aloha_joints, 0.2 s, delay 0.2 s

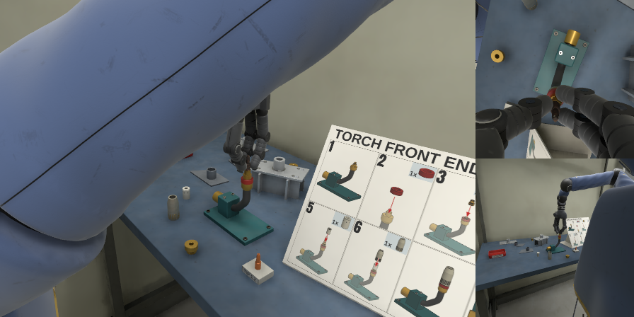R joints 126 13 -103 115 -71 30 167, 580 98 177, 0 -1 -100, 89 45 -1, 3, tips 0 -14 177, 15 10 179, -15 13 179. Torso joints 555. Camera 212 -502 495, 46 79 -41, 87 -49 2
[2.197, 0.222, -1.792, 2.012, -1.238, 0.520, 2.916, 0.02, 0.000, -0.014, 0.177, 0.015, 0.010, 0.179, -0.015, 0.013, 0.179, 0.555]

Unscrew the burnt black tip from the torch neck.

[2.197, 0.222, -1.792, 2.012, -1.238, 0.519, 2.915, 0.00, 0.000, 0.020, 0.156, 0.015, -0.016, 0.165, -0.015, -0.015, 0.164, 0.555]
